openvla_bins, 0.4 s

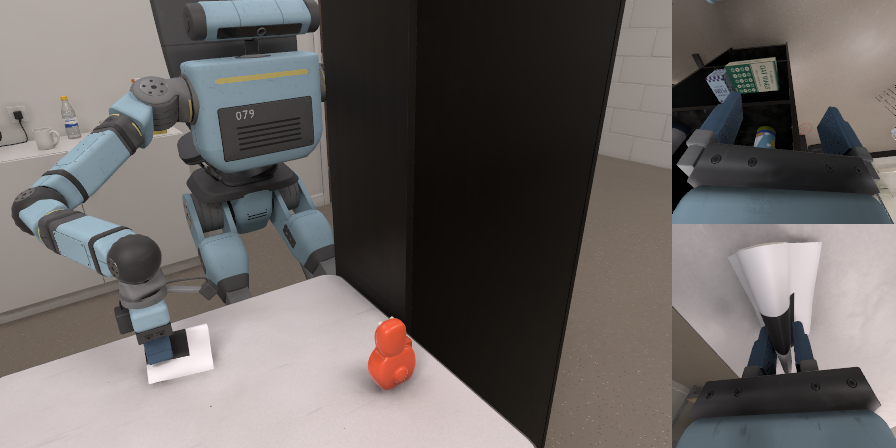R -301 212 793, 5 91 41, 47 34 -82, 23. L 368 -441 1293, 5 91 41, 96 -16 24, 94. Camera 542, -5 -91 -41

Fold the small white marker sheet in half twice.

128 123 126 128 128 128 38 128 128 128 128 128 128 255
